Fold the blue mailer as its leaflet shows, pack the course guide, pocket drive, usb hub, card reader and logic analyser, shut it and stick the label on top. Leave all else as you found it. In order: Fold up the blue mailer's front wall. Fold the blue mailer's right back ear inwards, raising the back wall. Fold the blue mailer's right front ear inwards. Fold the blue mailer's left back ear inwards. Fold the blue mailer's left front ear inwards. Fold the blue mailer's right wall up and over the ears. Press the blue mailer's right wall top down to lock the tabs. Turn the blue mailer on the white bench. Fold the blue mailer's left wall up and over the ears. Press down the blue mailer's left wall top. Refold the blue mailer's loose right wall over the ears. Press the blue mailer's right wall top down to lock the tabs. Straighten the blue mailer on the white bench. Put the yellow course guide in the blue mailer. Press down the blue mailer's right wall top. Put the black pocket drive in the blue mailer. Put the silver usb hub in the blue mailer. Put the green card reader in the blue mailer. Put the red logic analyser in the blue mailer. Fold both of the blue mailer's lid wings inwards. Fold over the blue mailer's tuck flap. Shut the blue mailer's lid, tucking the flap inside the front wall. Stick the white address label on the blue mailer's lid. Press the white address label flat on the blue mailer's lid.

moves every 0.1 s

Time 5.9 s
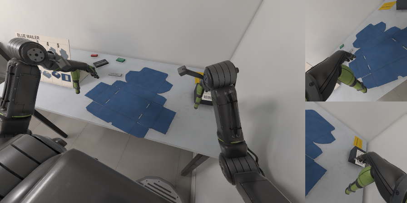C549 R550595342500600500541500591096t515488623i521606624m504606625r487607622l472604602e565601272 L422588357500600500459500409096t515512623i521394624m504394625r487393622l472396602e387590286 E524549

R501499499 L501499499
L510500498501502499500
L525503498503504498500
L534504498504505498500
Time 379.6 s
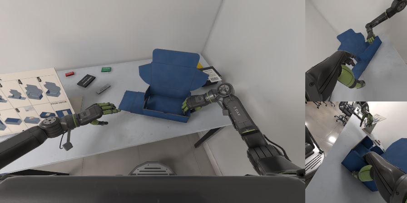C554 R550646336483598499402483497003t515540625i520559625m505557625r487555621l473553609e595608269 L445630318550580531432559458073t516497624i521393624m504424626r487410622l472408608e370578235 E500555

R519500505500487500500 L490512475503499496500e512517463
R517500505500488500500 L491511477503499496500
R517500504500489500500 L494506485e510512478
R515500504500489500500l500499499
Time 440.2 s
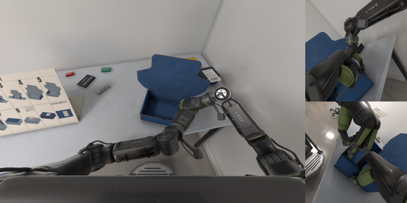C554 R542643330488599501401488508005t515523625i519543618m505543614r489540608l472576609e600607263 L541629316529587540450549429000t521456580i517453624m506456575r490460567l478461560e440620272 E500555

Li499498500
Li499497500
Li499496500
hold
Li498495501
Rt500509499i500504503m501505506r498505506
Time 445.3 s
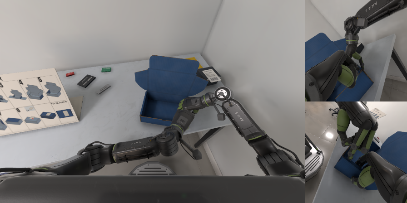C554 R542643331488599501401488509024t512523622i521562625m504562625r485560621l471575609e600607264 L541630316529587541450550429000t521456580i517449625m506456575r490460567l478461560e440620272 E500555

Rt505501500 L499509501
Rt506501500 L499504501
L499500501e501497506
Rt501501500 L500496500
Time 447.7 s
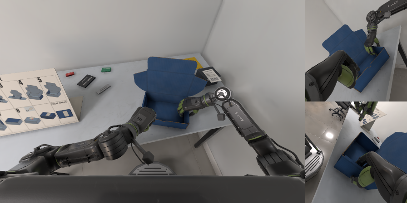C554 R542643330488599501401488509023t515524623i521562625m504562625r486561621l472575609e600607263 L498617309523591535450542424000t521456580i517452624m506456575r490460567l478461560e403610266 E500555

hold
hold
Rr501501500
L497499501
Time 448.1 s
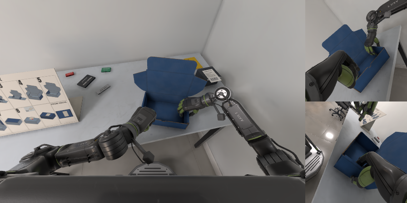C554 R542643330488599501401488509023t515524623i521562625m504562625r487561621l472575609e600607263 L498617309523591535450542424000t521456580i517452624m506456575r490460567l478461560e402610266 E500555

L485499512
L472500525500499500500
L465501530499499501500e463468502
L462501526
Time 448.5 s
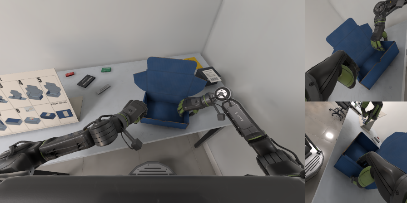C554 R542643330488599501401488509023t515524623i521562625m504562625r487562621l472575609e600607263 L486618319522591534450540423000t521456580i517452624m506456575r490460567l478461560e392602266 E500555

L458501518499499500500
L455502509499499500500
L454503505499499501500
L453504505498499501500
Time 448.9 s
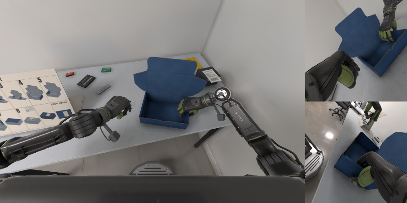C554 R542643330488599501401488509023t515524623i521562625m504562625r487562621l472575609e600607263 L467619324521592533451539422000t521456580i517452624m506456575r490460567l478461560e377586259 E500555

L453504502
L453504497499499501500
L453504493
L453503492
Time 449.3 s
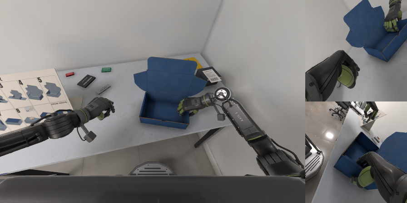C554 R542643330488599501401488509023t515524623i521562625m504562625r487562621l472575609e600607263 L447621323519593532451537421000t521456580i517452624m506456575r490460567l478461560e366566247 E500555

L453503491499499500500
L455503490499499501500
L461502488e498459486
L467501486
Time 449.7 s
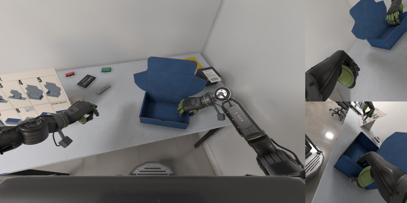C554 R542643330488599501401488509023t515524623i521562625m504562625r487562621l472575609e600606263 L429622318518593531451536420000t521456580i517452624m506456575r490460567l478461560e364545240 E500555

L472499487499499500500
L482500489
L491500494
L494500496
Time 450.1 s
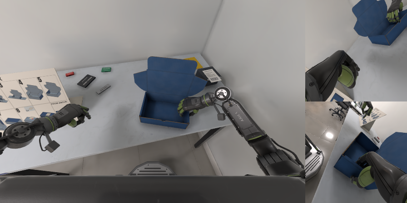C554 R542643330488599501401488509023t515524623i521562625m504562625r487562621l472575609e600607263 L422622315518594530452535420000t521456580i517452624m506456575r490460567l478461560e364540234 E500555

L494500497
L494499497
L495499497e500504490
L494499496
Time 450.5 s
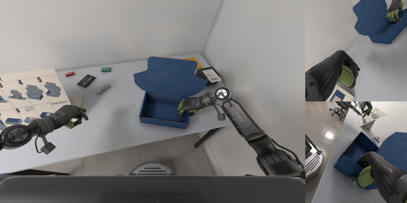C554 R542643330488599501401488509023t515524623i521562625m504562625r487562621l472575609e600607263 L419623314518594530452535420000t521456580i517452624m506456575r490460567l478461560e364541231 E500555

L492498496500501501500e501508484
L492499496e502513480
Re501501501 L495500497500500500500e503519479
Re501499500 L497500497e503519482
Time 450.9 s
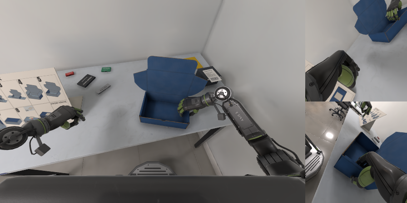C554 R542642330488599501401488509023t515524623i521562625m504562625r487562621l472575609e601607263 L416622313518594530451534420000t521456580i517452624m506456575r490460567l478461560e365546223 E500555

Re497501499 L495500497
L495500497
L496499497
L497499498
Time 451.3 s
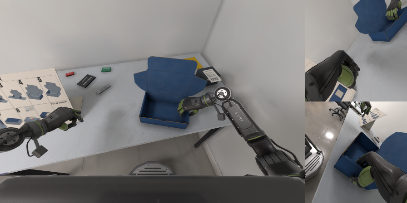C554 R542643330488599501401488509023t515524623i521562625m504562625r487562621l472575609e600607263 L414623311518594530451534420000t521456580i517452624m506456575r490460567l478461560e367551218 E500555

hold
hold
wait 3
L502499500
hold
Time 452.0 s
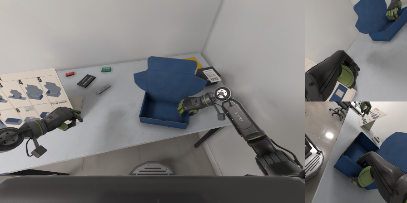C554 R542643330488599501401488509023t515524623i521562625m504562625r487562621l472575609e600607263 L414623312518594530451534420000t521456580i517452624m506456575r490460567l478461560e367551218 E500555

hold
hold
R506502499500499498500t503514489i496486500m501481476r502478477l505473488
R511503498500498497500t505521473m502482450r503477448l507462462
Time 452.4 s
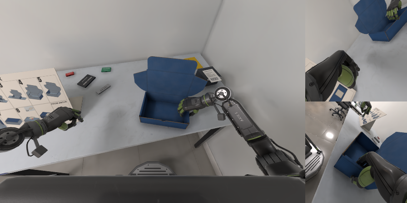C554 R543643330489599501401489508015t515528621i519560627m504555619r488554616l473566607e600607263 L414623312518594530451535420000t521456580i517452624m506456575r490460567l478461560e367551218 E500555

R509502498t506516461m502490458r502487452l504473456
R504500500500500499500t503514465m501496472r500498465
Rt498507471m501497486r500502490l499500490
Rt493505477i502489497m500498490l500500497
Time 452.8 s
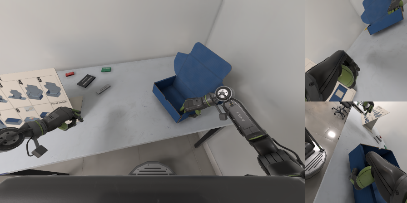C554 R545644330491600500401491507000t528538595i516557627m506548579r490541566l477539564e601606263 L414623312518594530451534420000t521456580i517452624m506456575r490460567l478461560e367551218 E500555

Rt492505479i502488496m501498491r500499500l500500498
Rt492505479i502486496m501498493r500499500l500500498
R500499499501500500500t491506478i503485496m501496495l500500497
Rt492506478i503484495m501495495
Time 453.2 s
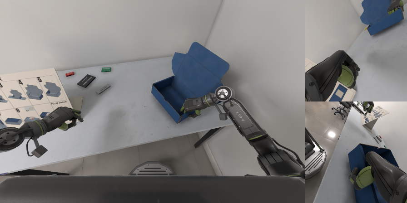C554 R545644330491600500401491507001t528538591i516558627m505550573r490540566l478539561e601606263 L414623312518594530451534420000t521456580i517452624m506456575r490460567l478461560e367551218 E500555

Rt491506479i503482494m501493496
Rt491507479i503480494
Rt492507478i504479493m502492496
Rt492508479i504478492m502491496
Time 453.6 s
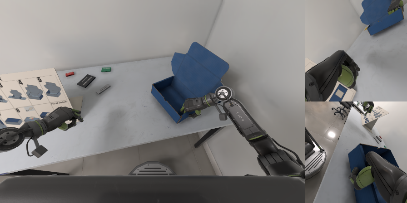C554 R545644330491600500401491507000t528538591i516558627m505550573r490540566l478539559e601606263 L414623312518594530451534420000t521456580i517452624m506456575r490460567l478461560e367551218 E500555

R501498499t492508478i504477492m502490496
Ri503476491
R501498499t491509478i503475490m502489495
Rt492509478i505474490m502490496
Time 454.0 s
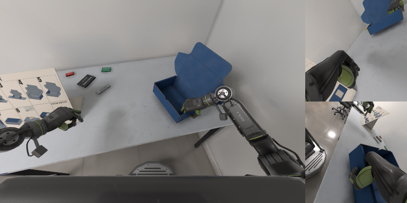C554 R545644330491600500401491507000t529538590i516557627m506548573r490540566l478539559e601606263 L414623312518594530451534420000t521456580i517452624m506456575r490460567l478461560e367551218 E500555

R501499499i505473489m503489496
Ri505472489
Rt492510478i505471488
R500499500m502490497
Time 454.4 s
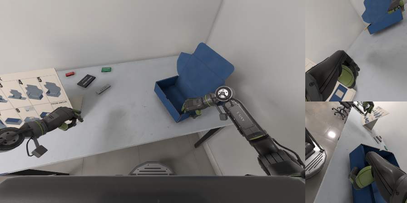C554 R545644330491600500401491507000t530538590i516556627m506546572r490540566l478539559e601606263 L414623312518594530451534420000t521456580i517452624m506456575r490460567l478461560e367551218 E500555

R499499504501498500500i506470487m502490498
R496499510501496500500t492511477i506469486
R494499516501495500500i506468485m501490499
R492498519501494500500i506468485
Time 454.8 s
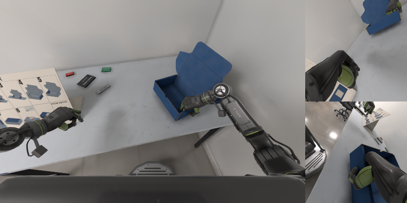C554 R544644334491600500400491502000t530538590i516555627m506544572r490540566l478539559e598606268 L414623312518594530451534420000t521456580i517452624m506456575r490460567l478461560e367551218 E500555

R492498519501493499500
R492498519501493499500t492512477m501492501
R493499518501493500500m502493502
R493498517501493500500t492512476m502494503
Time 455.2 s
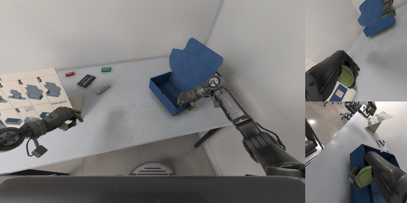C554 R540644342491600498401491491000t531538590i516555627m506542571r490540566l478539559e592604278 L414623312518594530451534420000t521456580i517452624m506456575r490460567l478461560e367551218 E500555

R494498514501495500500m502494504
R496498510501496499500i506468485
R499498505m502495505
Rm501495506
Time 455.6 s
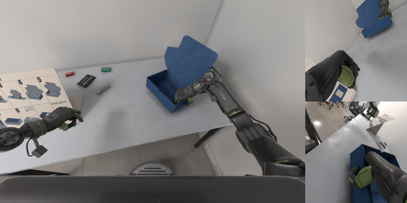C554 R538643347491600498402491485000t531538590i516555626m506542571r490540566l478539559e588602284 L414623312518594530451534420000t521456580i517452624m506456575r490460567l478461560e367551217 E500555

Rm501496506
R501499499m501496507
hold
Rm501497507
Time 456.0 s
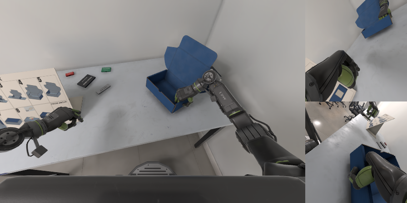C554 R538643347492600498402491485000t531538590i516555626m506542572r490540566l478539559e588602285 L414623312518594530451534420000t521456580i517452624m506456575r490460567l478461560e367551217 E500555

Rt492509491i502488496m500500504r500497500l501499501
Rt500497508i499504501m500501505r500501505l501501504
Rm500501505r499501505l499500504
R501499499501500500500t500497508i499504501m500501505r499501505l499500504
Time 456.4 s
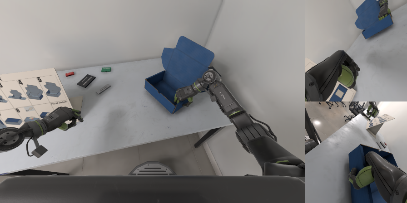C554 R538643347492600498401492485000t531535597i515559627m506543577r489540570l478539563e588602285 L414623312518594530451534420000t521456580i517452624m506456575r490460567l478461560e367551218 E500555

Rt500496507i500504501m500502505r499501505l499500504
Rt500495507i502504501m500502505r499501505l499501504
Rt500493507i502504501m500502505r500502505l499501504
Rt500493507i502504501m500502505r500502505l499501504
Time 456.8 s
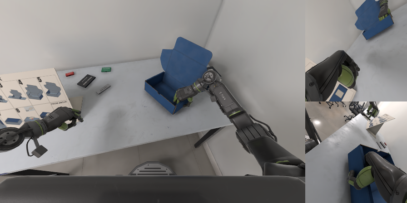C554 R538643347492600499402492485011t531529605i517564628m506545583r489542577l476539568e588602284 L414623312518594530451534420000t521456580i517452624m506456575r490460567l478461560e367551218 E500555

Rt500493506i501504501m500503505r500502505l499501504
Rt502493506i501504501m500503505r500502505l499502504
Rt503495504i501504500m499503505r500503505l500502504
Rt503497504i501504500m499503505r500503505l500502504
